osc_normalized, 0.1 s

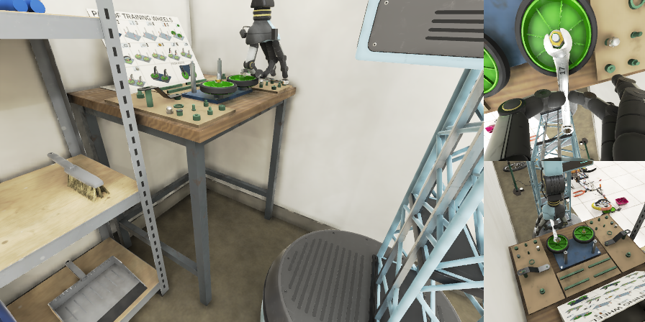R 504 -232 875, -5 -7 -100, -35 -93 8, 3, tips 0 -10 154, 30 94 176, 0 16 162, -30 94 176. Base. Camera 146 586 1012, 40 -78 -49, -88 -48 3

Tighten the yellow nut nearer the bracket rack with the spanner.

[0.000, 0.000, 0.000, 0.000, 0.000, 0.000, 1.00, 0.000, 0.000, 0.000, 0.000, 0.000, 0.000, 0.000, 0.000, 0.000, 0.000, 0.000, 0.000, 0.000, 0.000, 0.000]
